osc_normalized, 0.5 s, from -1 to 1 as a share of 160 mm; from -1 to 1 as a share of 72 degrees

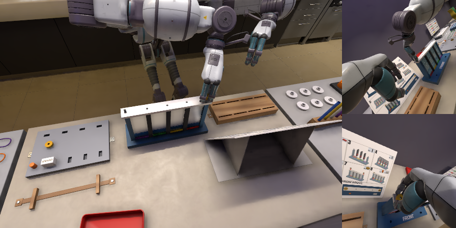R 760 -122 198, 3 -1 -100, 75 -67 3, 19, tips 22 38 153, 30 75 154, 5 79 155. L 682 124 244, 32 -32 -89, -62 64 -45, 31, tips 21 -32 153, 30 -83 155, 6 -84 155. Camera 1136 -459 669, -57 27 -78, 40 91 2

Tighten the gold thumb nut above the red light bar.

[-0.003, -0.003, -0.004, 0.002, -0.003, -0.028, 0.92, -0.004, -0.061, 0.021, 0.002, 0.044, 0.018, -0.004, 0.042, 0.020, 0.000, 0.001, 0.000, 0.000, 0.000, 0.000, 0.48, 0.000, 0.000, 0.000, 0.000, 0.000, 0.000, 0.000, 0.000, 0.000]
